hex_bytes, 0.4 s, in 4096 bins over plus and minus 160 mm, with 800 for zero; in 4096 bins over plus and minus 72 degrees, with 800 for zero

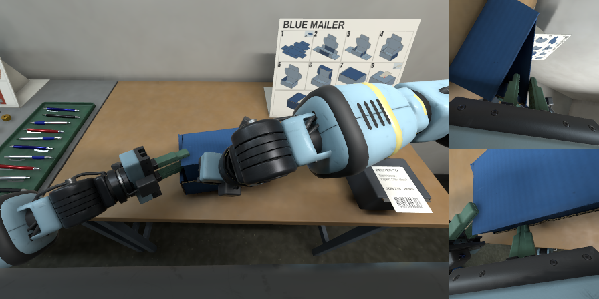R -25 380 207, -36 89 30, 93 35 9, 0. L -95 357 250, 82 14 56, -1 -97 25, 18. Base. Head -1 52. Camera 1315, 0 79 61, 100 0 0

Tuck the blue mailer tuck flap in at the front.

8008018008097FD802FFF8378A46008398D97B0D6E800800800800800
